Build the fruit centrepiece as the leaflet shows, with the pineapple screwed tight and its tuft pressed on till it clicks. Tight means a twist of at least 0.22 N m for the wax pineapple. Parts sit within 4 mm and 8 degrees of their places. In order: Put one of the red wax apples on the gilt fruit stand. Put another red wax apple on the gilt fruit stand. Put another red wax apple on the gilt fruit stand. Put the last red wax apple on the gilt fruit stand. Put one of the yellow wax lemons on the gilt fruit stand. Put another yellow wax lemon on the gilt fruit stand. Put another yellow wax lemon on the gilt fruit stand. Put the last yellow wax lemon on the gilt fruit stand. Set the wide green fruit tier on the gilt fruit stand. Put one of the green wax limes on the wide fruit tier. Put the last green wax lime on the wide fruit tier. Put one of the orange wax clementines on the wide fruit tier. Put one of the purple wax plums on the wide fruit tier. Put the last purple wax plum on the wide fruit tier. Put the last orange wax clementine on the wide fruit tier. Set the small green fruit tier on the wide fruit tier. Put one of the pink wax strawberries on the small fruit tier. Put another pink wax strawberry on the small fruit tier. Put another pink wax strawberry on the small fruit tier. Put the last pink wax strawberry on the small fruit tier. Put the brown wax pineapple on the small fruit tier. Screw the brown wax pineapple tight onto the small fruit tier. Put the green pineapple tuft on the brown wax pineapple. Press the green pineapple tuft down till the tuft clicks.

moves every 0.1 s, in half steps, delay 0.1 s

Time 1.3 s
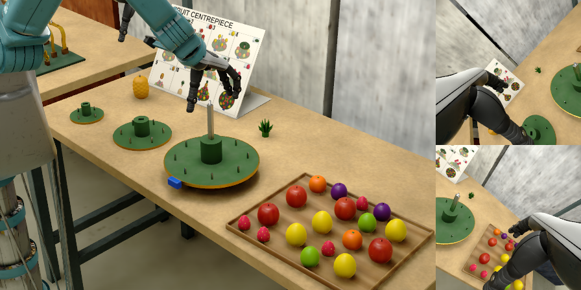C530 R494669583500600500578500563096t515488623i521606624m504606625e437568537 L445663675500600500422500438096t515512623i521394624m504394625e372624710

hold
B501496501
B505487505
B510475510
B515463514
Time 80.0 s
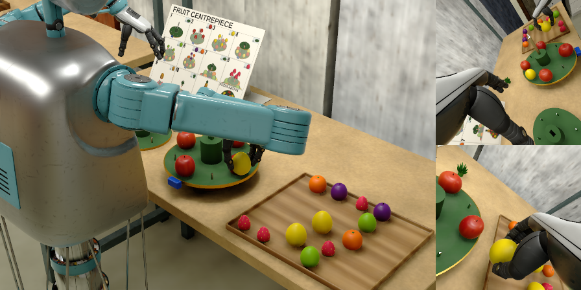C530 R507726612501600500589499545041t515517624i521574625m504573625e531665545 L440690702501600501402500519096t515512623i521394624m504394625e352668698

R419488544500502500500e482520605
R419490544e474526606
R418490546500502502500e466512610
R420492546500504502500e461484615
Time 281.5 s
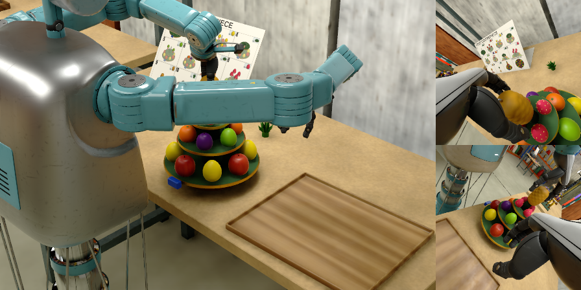C530 R545705612499600500415500552042t515518624i521575626m504575625e532649543 L491691648500600500506500400076t515499624i521408625m504408625e433635664

Lt500494500i500506500m500505500
hold
Lm500505500
Lt500495500i500505500m500505500
Lt500495500i500506500m500505500
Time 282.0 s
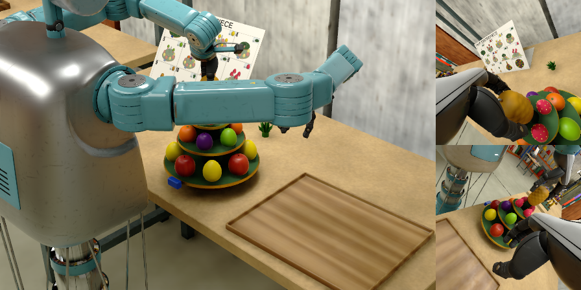C530 R545705612499600500415500552042t515518624i521575626m504575625e532649543 L491691648500600500506500400065t515493624i521413625m504413625e433635664

Lt500495500m500505500
Lt500495500i500505500m500505500
Lt500496500i500505500m500505500
Lt500496500i500505500m500505500
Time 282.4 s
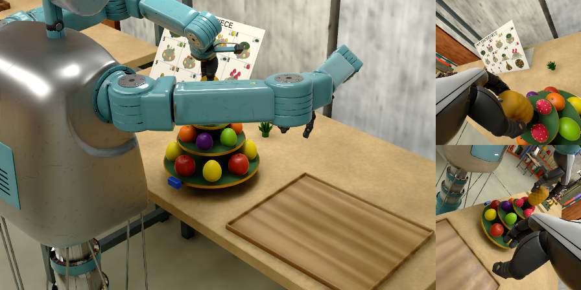C530 R545705612499600500415499552042t515518624i521575626m504575625e532649543 L491691648500600500506500400054t515488624i521419625m504418625e433635664

Lt500496500i500499500m500505500
Lt500496500i500499500m500500499
Lt500499500i500502500m500501500
Lt500496500i500505500m500503500
Lt500494499i500507499m500505499
L500500500500508500500
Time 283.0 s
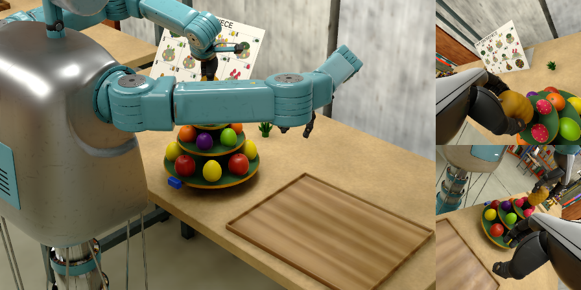C530 R545705612499600500415500552042t515518624i521575626m504575625e532649543 L491691648500600500506500400048t515484624i521421625m504421626e433635664

L500500500500526500500t500493499i500506499m500505499
L500500498500546500500
L500500498500560500500
L502500498500568500500m501504499
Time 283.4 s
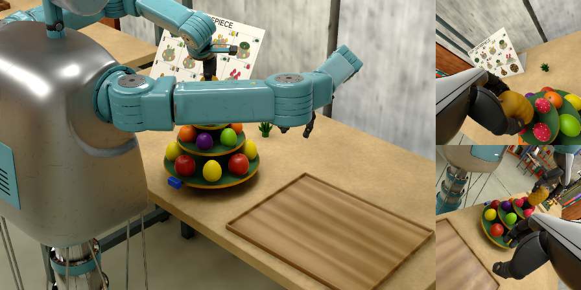C530 R545705612499600500415499552042t515518624i521575626m504575625e532649543 L491691649500600500483500402047t515484624i521421625m503422625e429634669

L502500498500572500500
L500500498500572500500e456516555
L500500498498572500500e454518553
L500500498498572500500
